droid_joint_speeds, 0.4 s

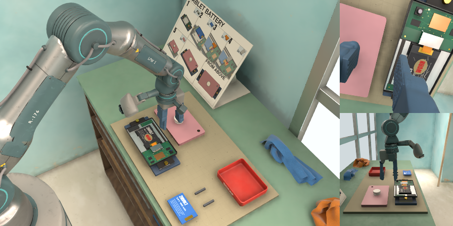R joints 8 49 93 2 42 -77, 605 -78 899, -7 3 -100, -92 38 7, 52. Torso joints 255. Base. Camera -26 -591 1885, 52 40 -75, 61 -80 -1

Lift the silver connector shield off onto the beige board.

[0.12, -0.15, 0.48, 0.05, -0.17, -0.17, 0.43, 0.000, 0.000, 0.000, 0.000]
